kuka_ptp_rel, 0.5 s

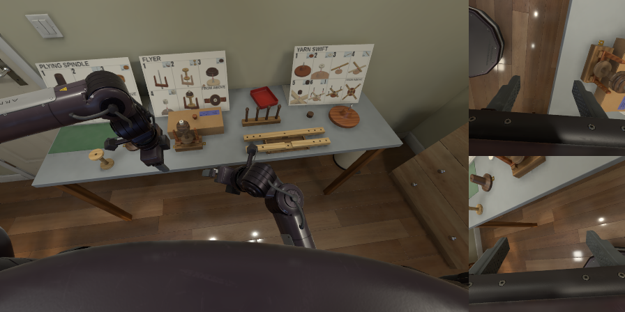R joints -15 -4 -23 120 -38 -71 62, 391 63 194, 38 51 -77, 6 -85 -53, 110. L joints 92 63 -100 119 -77 -11 -111, 433 255 237, 16 0 -99, 96 24 16, 74. Torso joints 855. Base. Head 3 57. Camera 123 7 752, 54 3 -84, 5 -100 0

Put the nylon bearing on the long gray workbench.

R: PTP_REL {A1 8.32, A2 7.54, A3 -2.19, A4 -1.57, A5 -15.10, A6 3.10, A7 23.61}
L: PTP_REL {A1 -0.06, A2 -0.15, A3 -0.21, A4 -0.17, A5 0.02, A6 0.11, A7 -1.33}
